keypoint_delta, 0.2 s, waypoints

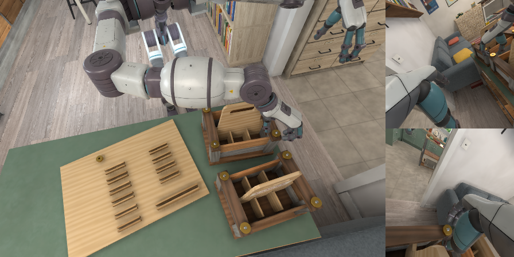R 260 606 325, 2 100 -3, 92 -3 -39, 40, tips 21 27 154, 34 88 154, 9 89 154. L 477 477 605, 1 100 0, -34 0 94, 119, tips 21 14 152, 30 -130 154, 6 -130 154. Camera 1523, -6 86 50, 100 7 0

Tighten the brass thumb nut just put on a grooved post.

R499502498500500489509500523t500500500i500500501m500500500 L500500500
